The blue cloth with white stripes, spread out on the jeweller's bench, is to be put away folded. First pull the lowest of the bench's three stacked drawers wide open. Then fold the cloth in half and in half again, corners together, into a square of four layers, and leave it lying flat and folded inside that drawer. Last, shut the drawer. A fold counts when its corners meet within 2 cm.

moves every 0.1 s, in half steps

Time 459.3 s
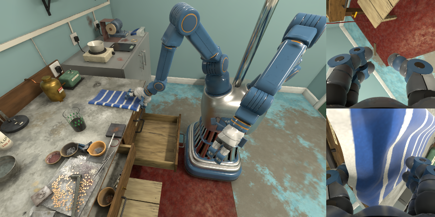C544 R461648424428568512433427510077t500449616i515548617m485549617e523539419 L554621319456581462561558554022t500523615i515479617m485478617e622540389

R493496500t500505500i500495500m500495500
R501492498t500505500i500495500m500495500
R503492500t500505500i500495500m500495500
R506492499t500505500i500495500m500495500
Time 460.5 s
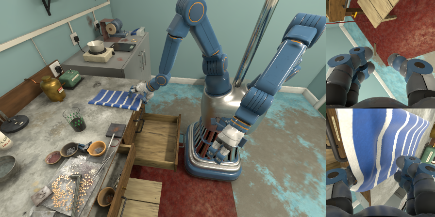C544 R466640423428568511432427510048t500464616i515533617m485535617e529532425 L554621319456581462561558554022t500523615i515479617m485478617e622540389

R501500498501500498500t500505500i500496500m500495500
R501504498t500505500i500496500m500495500
Rt500505500i500496500m500495500
R501508498t500505500i500496500m500495500
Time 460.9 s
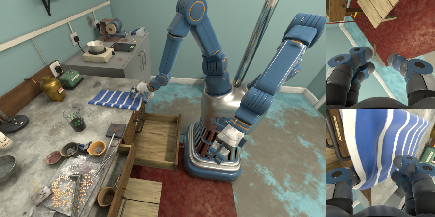C544 R467640423428569511432428510037t500470616i515529617m485529617e530532425 L554621319456581462561558554022t500523615i515479617m485478617e622540389

R501508498t500505500i500496500m500495500
R501508498t500505500i500495500m500495500
R501508498t500505500m500495500
R501508498t500505500i500495500m500495500
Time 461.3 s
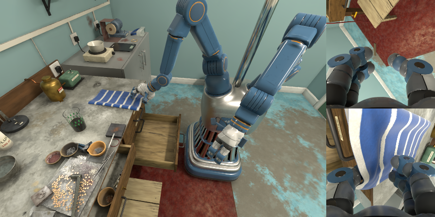C544 R468641423428569512432427510027t500475616i515524617m485524617e530532425 L554621319456581462561558554022t500523615i515479617m485478617e622540389

R502508497t500505500i500495500m500495500
R502508497t500505500i500495500m500495500
R501508498t500505500i500495500m500495500
R501508498t500505500i500495500m500495500
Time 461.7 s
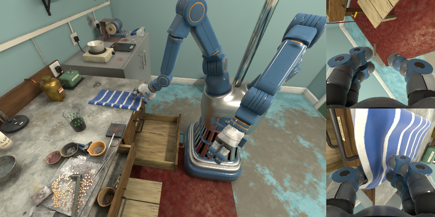C544 R469642423428569511432428510017t500481616i515520617m485520618e529532424 L554621319456581462561558554022t500523615i515479617m485478617e622540389

R501508498t500505500i500495500m500494500
R501506498t500505500i500495500m500494500
R503506500t500505500i500494501m500493502
R501508498t500505500i500493503m500493502
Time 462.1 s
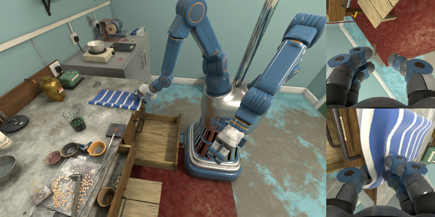C544 R470642423428569511432427510006t500486616i515515619m485514619e529533424 L554621319456581462561558554022t500523615i515479617m485478617e622540389

R501508498t500506500i500493502m500492501
Rt500506500i500492500m500493499
Rt500506500i500492497m500493498
R498506499t500506500
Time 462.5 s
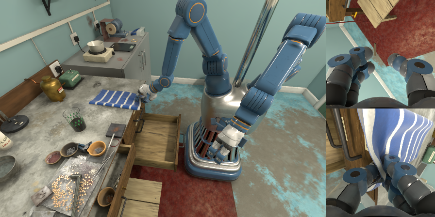C544 R470642422428569511432427510000t500491617i515509620m485509620e529533424 L554621319456581462561558554022t500523615i515479617m485478617e622540389

Rt500505499
Rt500503499
Rt500501498
hold
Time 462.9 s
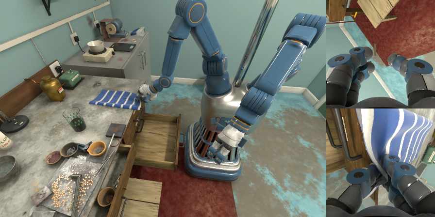C544 R471643422428569511432427510000t500492618i516509620m484509620e529533424 L554621319456581462561558554022t500523615i515479617m485478617e622540389

Rt500502498i499500500m501500500
Rt500507497i499498499m500498499
Rt500510495i500496498m500496498
Rt500511494i500494497m500493497
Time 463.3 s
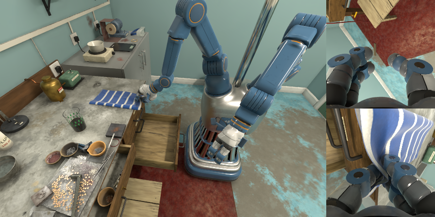C544 R471643422428569511432427510000t500493617i516509620m484509620e529533424 L554621319456581462561558554022t500523615i515479617m485478617e622540389

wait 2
Rt500509494
hold
Re514492498
Re519492485
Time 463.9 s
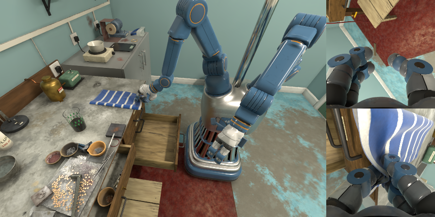C544 R471643423428569511432428510000t500494616i517509620m483509620e530533423 L554621319456581462561558554022t500523615i515479617m485478617e622540389

Re523492477
Re523494473
Re525494471
Re526496469
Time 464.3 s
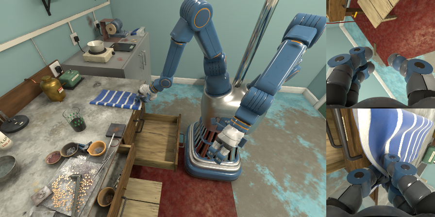C544 R471643422429569511432428510000t500494616i517509620m483509620e533534415 L554621319456581462561558554022t500523615i515479617m485478617e622540389

Re526498467
R498500499500500497500e526492482
R502496497498500493500
R507490498499500489500
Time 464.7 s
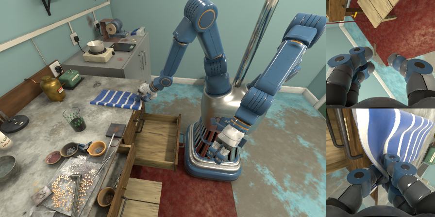C544 R471641422431572511429430511000t500494616i517509620m483509620e536533412 L554621319456581462561558554022t500523615i515479617m485478617e622540389

R514482498498500483500
R522480494497500480500
R526480492499500479500
R529480492499500479500
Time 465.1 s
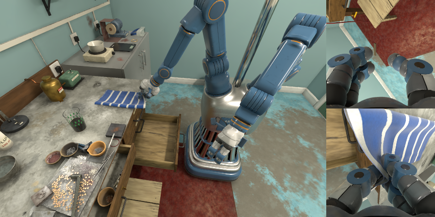C544 R477635421443581509419442512000t500495616i517509620m483509620e545527416 L554621319456582462561558554022t500523615i515479617m485478617e622540389

R532478492497500480500
R533478493497502480500
R529478492496502479500
R512476494497500478500
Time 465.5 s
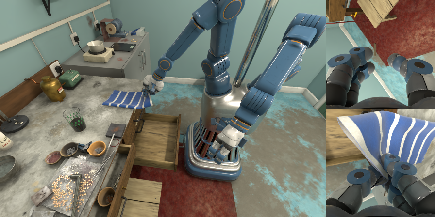C544 R485629420456590507411456514000t500495616i517509620m483509620e557524412 L554621319456582462561558554022t500523615i515479617m485478617e622540389

R493472500498500476500
R470470503498500473500
R455468503496500472500
R442472506496500469500
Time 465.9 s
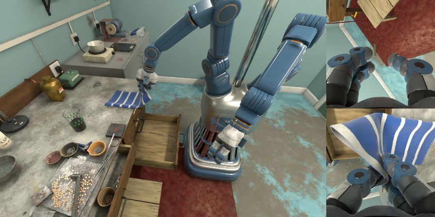C544 R478620421475597504404475514000t500495616i517509620m483509620e555526410 L554621319456581462561558554022t500523615i515479617m485478617e622540389

R437478507496500466500
R436484509496500469500
R436488509496500472500
R447494507497500478500
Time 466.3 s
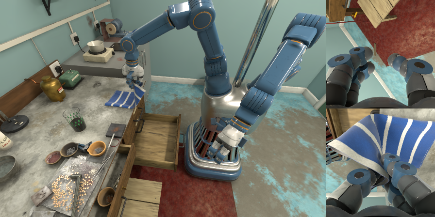C544 R465616423498600501401498515000t500495616i517509620m483509620e536532413 L554621319456581462561558554022t500523615i515479617m485478617e622540389

R462498506498502483500
R479500501
hold
R496502499500500500500
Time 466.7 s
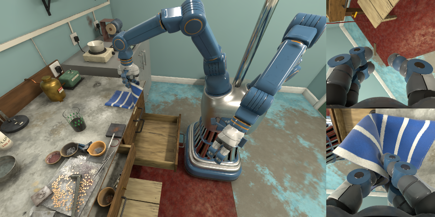C544 R462616423503600500401503515000t500495616i517509620m483509620e530537413 L554621319456581462561558554022t500523615i515479617m485478617e622540389

hold
hold
hold
R484510501500500497500
R472516504499500492500
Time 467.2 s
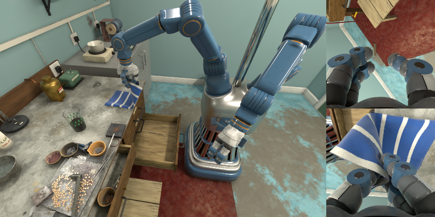C544 R461616424504600500401504515000t500495616i517509620m483509620e528538413 L554621319456581462561558554022t500523615i515479617m485478617e622540389

R457526507498500483500
R446532509496500479500
R443538509496500479500
R447538510497500480500
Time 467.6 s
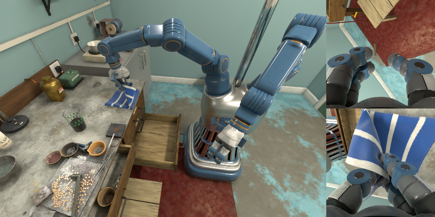C544 R450623426521598497403521515000t500495616i517509620m483509620e513553414 L554621319456581462561558554022t500523615i515479617m485478617e622540389

R454536508498500483500
R460536507497500488500
R465536506497500490500
R466536504497500490500
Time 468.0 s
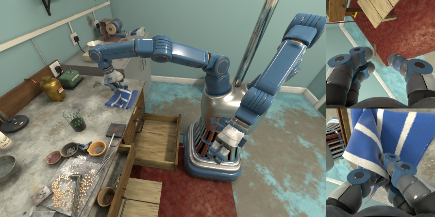C544 R443629428529596496406530515000t500495616i517509620m483509620e501570420 L554621319456581462561558554022t500523615i515479617m485478617e622540389

R465534503500500490500
R465534503499500492500
R470526503499500494500
R476518502500500497500
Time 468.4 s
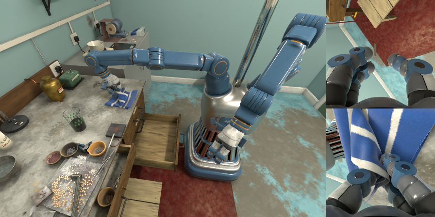C544 R438636429536593496408536514000t500495616i517509620m483509620e494587431 L554621319456581462561558554022t500523615i515479617m485478617e622540389

R481510498498500499500
hold
hold
hold
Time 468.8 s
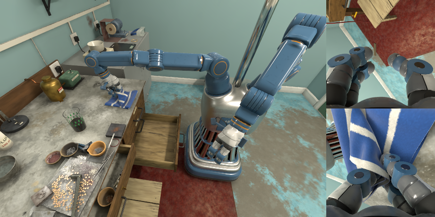C544 R437637429536593495408536514000t500495616i517509620m483509620e493590434 L554621319456581462561558554022t500523615i515479617m485478617e622540389

hold
hold
R483504499500500503500
R480504500501500506500
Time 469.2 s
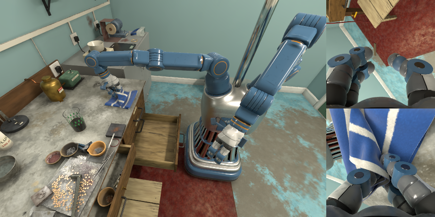C544 R437637430534594495407535514000t500495616i517509620m483509620e493590434 L554621319456581462561558554022t500523615i515479617m485478617e622540389

R480504500501500506500
R480504500502500504500
R483504499502500504500
hold
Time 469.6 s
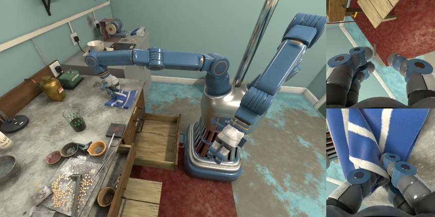C544 R435637430531595496406532515000t500495616i517509620m483509620e493588432 L554621319456581462561558554022t500523615i515479617m485478617e622540389

hold
hold
hold
hold
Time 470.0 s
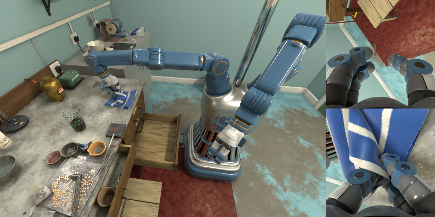C544 R435637430531595496406531514000t500495616i517509620m483509620e493587432 L554621319456581462561558554022t500523615i515479617m485478617e622540389

R487502497
R485502496
R487502497
hold
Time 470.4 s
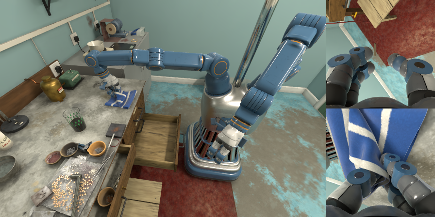C544 R435637430531595496406531515000t500495616i517509620m483509620e493588433 L554621319456581462561558554022t500523615i515479617m485478617e622540389

hold
hold
hold
hold
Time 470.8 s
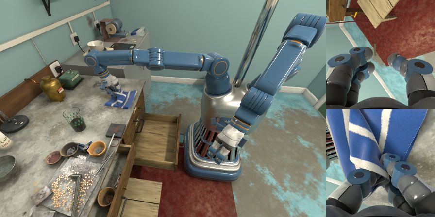C544 R435637430531595496406531514000t500495616i517509620m483509620e493588433 L554621319456581462561558554022t500523615i515479617m485478617e622540389

Rt500503497i498497498m502497498
Rt500490500i498507499m502507499
Rt500480500i498515498m502515499
Rt500478501i498518498m502518498
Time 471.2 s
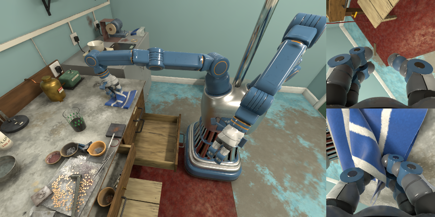C544 R435637430531595496406531514000t500489616i516511619m484511619e493588433 L554621319456581462561558554022t500523615i515479617m485478617e622540389

Rt500482500i499516499
Rt500490500
hold
hold
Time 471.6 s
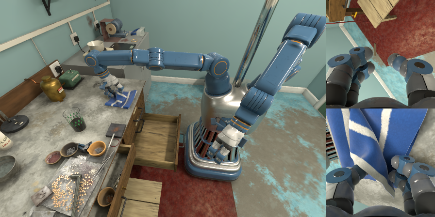C544 R435637430531595496406531514031t500472616i515526618m485526618e493588433 L554621319456581462561558554022t500523615i515479617m485478617e622540389

Ri500501500
hold
hold
hold
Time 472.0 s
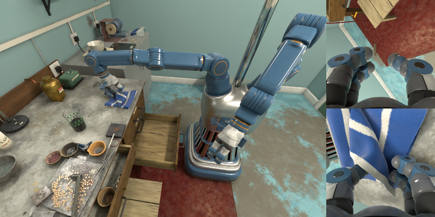C544 R435637430531595496406531514033t500472616i515527618m485527618e493588433 L554621319456581462561558554022t500523615i515479617m485478617e622540389

hold
hold
hold
hold
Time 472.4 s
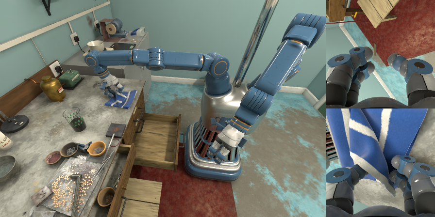C544 R435637430531595496406531514033t500472616i515527618m485527618e493588433 L554621319456581462561558554022t500523615i515479617m485478617e622540389

hold
hold
R484504498502500501500
R478504499502500504500
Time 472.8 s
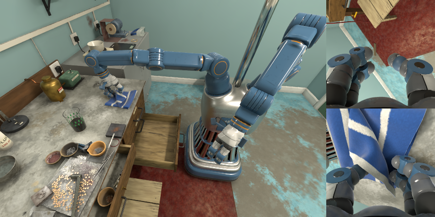C544 R434637430530595496406530515033t500472616i515527618m485527618e493588433 L554621319456581462561558554022t500523615i515479617m485478617e622540389

R472504501501500508500
R467504500501500511500
R464504500501500511500
R464504500503500512500
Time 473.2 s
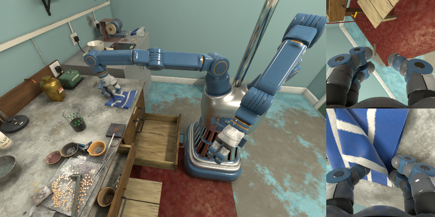C544 R430637431522597497404522515033t500472616i515527618m485527618e493589434 L554621319456581462561558554022t500523615i515479617m485478617e622540389

R469500501503500512500
R473490499501500511500
R484476498501500508500
R495464496501500506500
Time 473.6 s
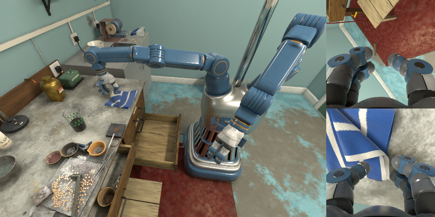C544 R428633431515599498402515515033t500472616i515527618m485527618e494583430 L554621319456581462561558554022t500523615i515479617m485478617e622540389

R508454493501500506500
R518450493502500507500e547404442
R518458493502500507500e545418448
R512472494501500506500
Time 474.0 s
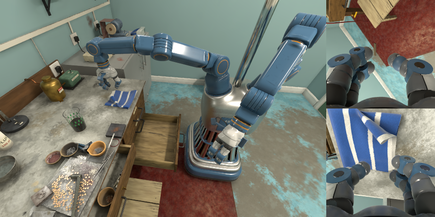C544 R432623430509600499402509515033t500472616i515527618m485527618e501569422 L554621319456581462561558554022t500523615i515479617m485478617e622540389

R502488497
R497498498
hold
hold
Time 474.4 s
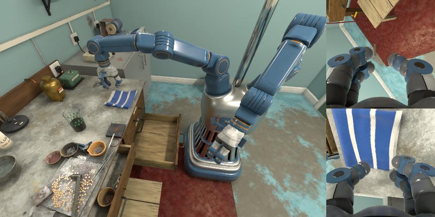C544 R433622430509600499402509515033t500472616i515527618m485527618e502566420 L554621319456581462561558554022t500523615i515479617m485478617e622540389

R500502497503500502500t500499500i500501500m500501500
R507504498502500507500t500494500i500507500m500506500
R518504499501500508500t500488500i500512500m500512500
R528506499501500511500t500483500i500517500m500517500
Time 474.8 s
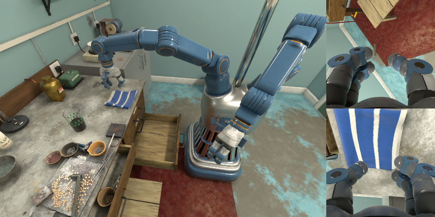C544 R436622430505600500401505515041t500468616i515531618m485531618e507560417 L554621319456581462561558554022t500523615i515479617m485478617e622540389

R533508500503500515500t500481500i500519500m500520500
R536508500503500515500t500480499i500521499m500521499
R537508498503500515500t500480499i500521499m500520499
R537508501503500515500
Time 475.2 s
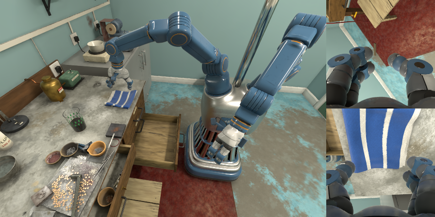C544 R446623430491600502402491515088t500444616i515554618m485554618e518547413 L554621319456582462561558554022t500523615i515479617m485478617e622540389

R537510501503500515500
R536512500503500515500i500504500
R532516497502500514500
R528522499503500512500
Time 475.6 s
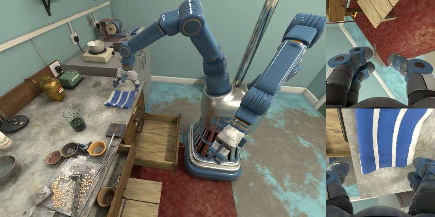C544 R453625430480598503403480515100t500438616i515561617m485560617e528537413 L554621319456582462561558554022t500523615i515479617m485478617e622540389

R526526499505500514500m500501500
R524528498503500515500
R521530499502500514500
R521532499503500512500
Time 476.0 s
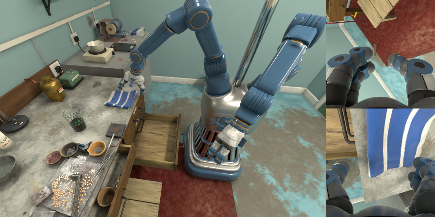C544 R460630430469595505406469514100t500438616i515561617m485560617e534533415 L554621319456581462561558554022t500523615i515479617m485478617e622540389

R521532499503500512500
R521532499502500514500
R521532499502500514500
R521534499502500514500
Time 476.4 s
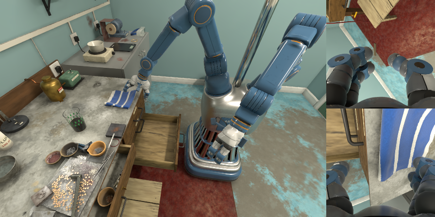C544 R466637430458591507411457514101t500438616i515561617m485561617e536530418 L554621319456581462561558554022t500523615i515479617m485478617e622540389

R520534500503500512500
R517530501503500510500
R511524499501500508500
R506518499501500506500
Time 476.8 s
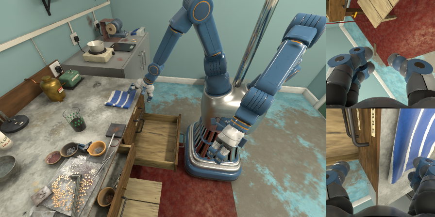C544 R470641430452587508414451513101t500438616i515561617m485561617e535529423 L554621319456581462561558554022t500523615i515479617m485478617e622540389

hold
hold
hold
hold
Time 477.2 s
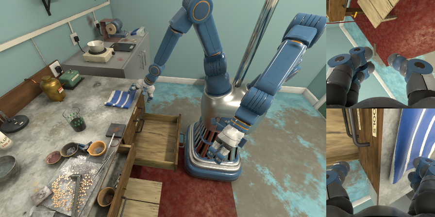C544 R471642430451587508414450513101t500438616i515561617m485561617e535529424 L554621319456581462561558554022t500523615i515479617m485478617e622540389

R497510500
hold
R497510500
hold
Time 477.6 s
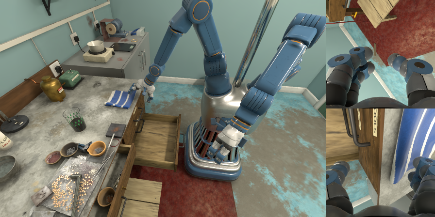C544 R471642430451587508414450513101t500438616i515561617m485561617e534529424 L554621319456581462561558554022t500523615i515479617m485478617e622540389

hold
hold
R497512500
R497518500
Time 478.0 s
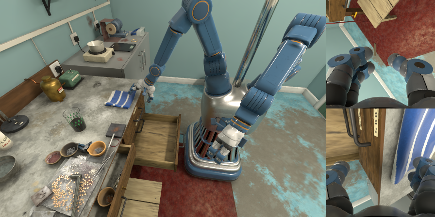C544 R471643430451587508414450513101t500438616i515561617m485561617e534530424 L554621319456581462561558554022t500523615i515479617m485478617e622540389

R497522500
R500524500
R504518501
R508512499
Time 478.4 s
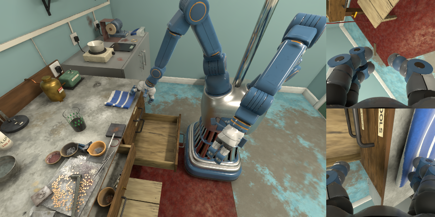C544 R473645430451587508414450513101t500438616i515561617m485561617e532531425 L554621319456581462561558554022t500523615i515479617m485478617e622540389

R511512499
R510514500
R508512499
R508512499
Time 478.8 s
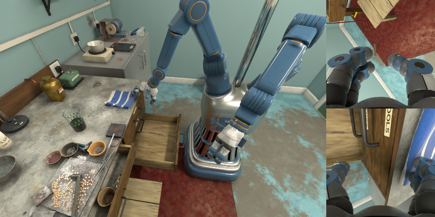C544 R476646430451587508414450513101t500438616i515561617m485561617e532530425 L554621319456581462561558554022t500523615i515479617m485478617e622540389

hold
R497506500
R494498498
R494492495
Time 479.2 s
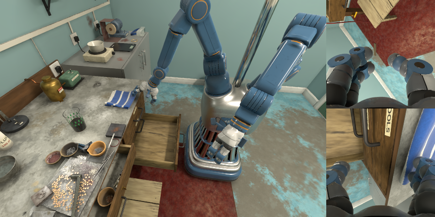C544 R476645430451587508414450513101t500438616i515561617m485561617e533530425 L554621319456581462561558554022t500523615i515479617m485478617e622540389

R490492490
R483494487
R477498480
R473500477
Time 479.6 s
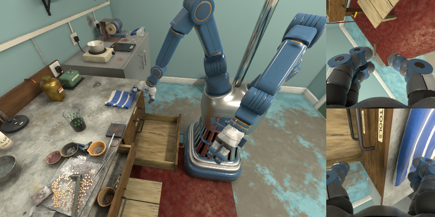C544 R473642426451587508414450513101t500438616i515561617m485561617e535529422 L554621319456581462561558554022t500523615i515479617m485478617e622540389

R476502479
R479502484
hold
hold
